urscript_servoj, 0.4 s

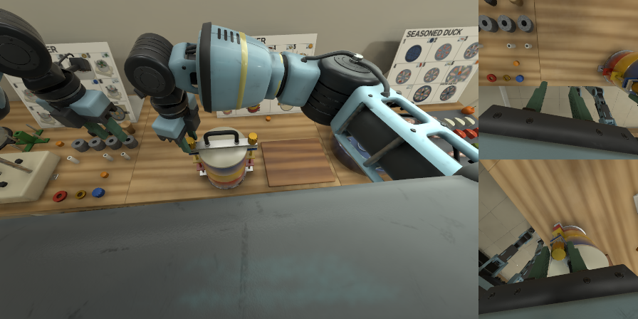R joints 105 -4 -83 85 84 -97 19, 418 103 201, 0 0 -100, 93 -36 0, 34. L joints 110 60 -82 115 93 -97 41, 437 293 233, 0 0 -100, -24 -97 0, 43. Torso joints 459. Base. Head -6 60. Camera 147 -7 558, 49 -5 -87, -10 -99 0
servoj([1.8387, -0.0645, -1.4434, 1.4764, 1.4744, -1.6945, 0.3233]) # right
rq_move(175) # right
servoj([1.9142, 1.0467, -1.4250, 2.0030, 1.6296, -1.6982, 0.7193]) # left
rq_move(156) # left
set_torso([0.459])
set_base([0.000, 0.000, 0.0000])
set_head([-0.1009, 1.0512])

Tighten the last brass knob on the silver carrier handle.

servoj([1.8558, -0.0585, -1.4648, 1.4789, 1.4960, -1.6729, -0.4790]) # right
set_head([-0.0990, 1.0500])
